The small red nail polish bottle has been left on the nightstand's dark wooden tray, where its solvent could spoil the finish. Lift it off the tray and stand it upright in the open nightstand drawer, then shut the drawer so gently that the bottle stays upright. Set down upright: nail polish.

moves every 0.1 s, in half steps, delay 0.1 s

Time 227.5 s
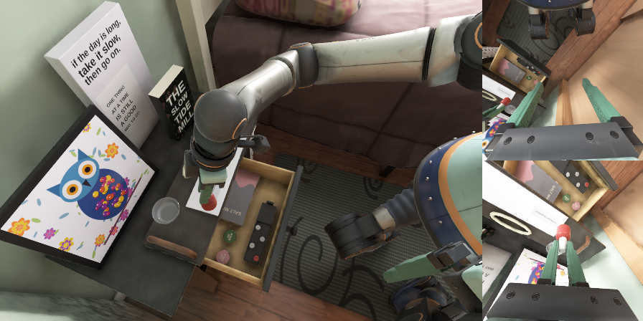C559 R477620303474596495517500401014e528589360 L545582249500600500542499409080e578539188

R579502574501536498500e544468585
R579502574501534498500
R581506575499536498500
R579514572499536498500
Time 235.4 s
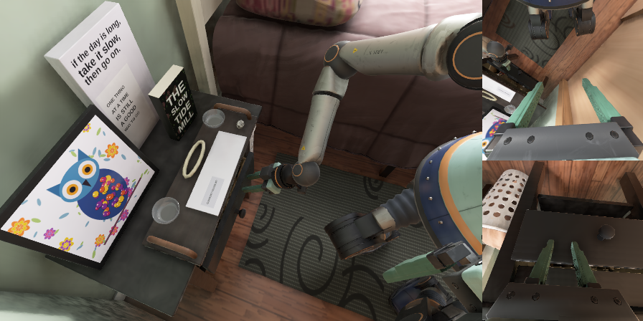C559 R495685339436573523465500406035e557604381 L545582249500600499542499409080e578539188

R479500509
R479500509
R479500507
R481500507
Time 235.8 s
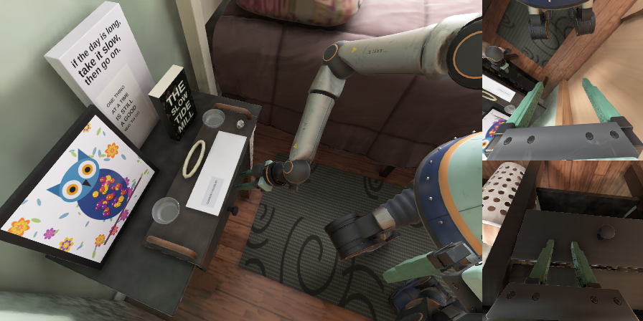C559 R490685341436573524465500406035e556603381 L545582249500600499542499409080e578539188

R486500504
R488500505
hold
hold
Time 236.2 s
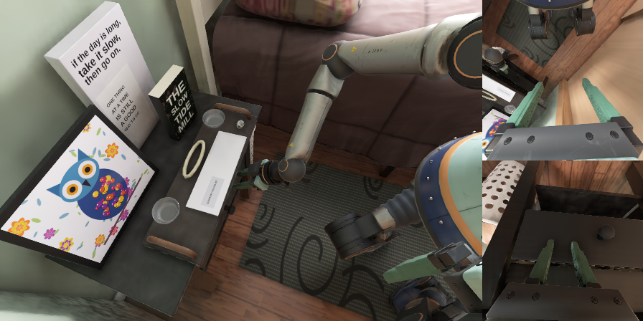C559 R488685341437574523465500406036e555603380 L545582249500600499542500409080e578539188

R498498501499500502504
R511498497499500502516
R539492488
R567486476500498500519
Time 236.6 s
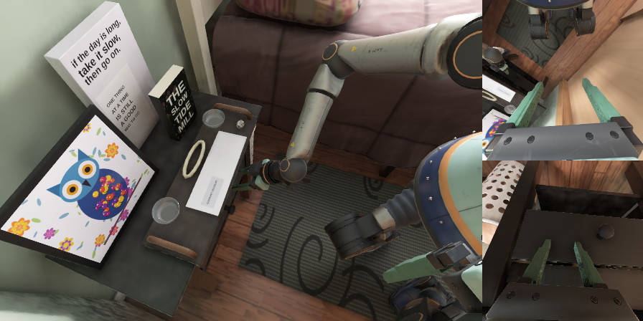C559 R489684341436573523465499406052e555603381 L545582249500600499542499409080e578539188

R577472472
R576460474500500500516
R565460477e504494507
R551466481502500501504
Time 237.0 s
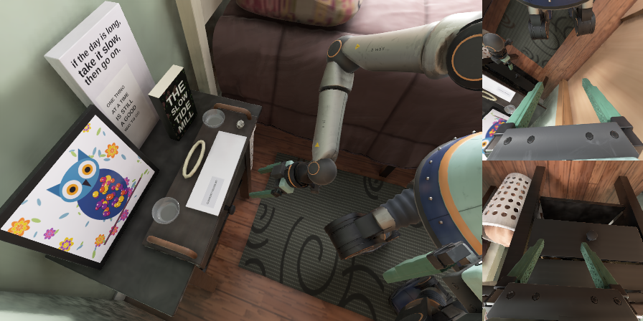C559 R506677335436573523466499406076e559602383 L545582249500600499542499409080e578539188

R532474488
R521486493
R509494496
hold
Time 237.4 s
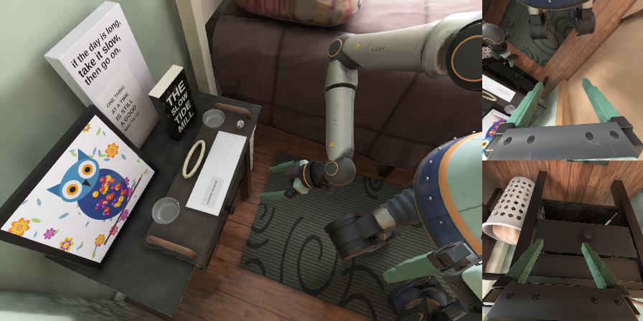C559 R512672333435573523466500406080e559601384 L545582249500600499542499409080e578539188

hold
hold
hold
hold
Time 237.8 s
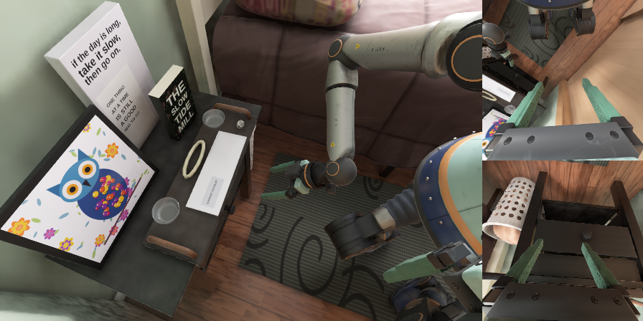C559 R512672333435573523466500406080e560602384 L545582249500600499542499409080e578539188

hold
hold
hold
hold
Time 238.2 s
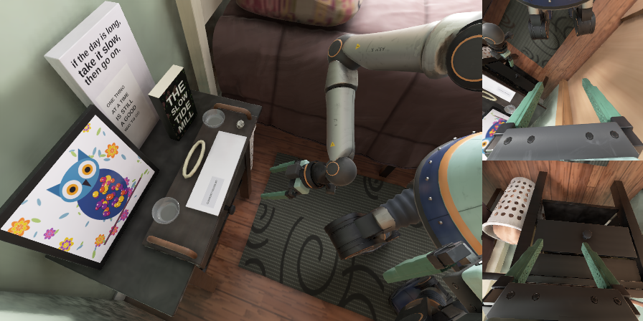C559 R512672333435573523466500406080e560602384 L545582249500600499542499409080e578539188

done
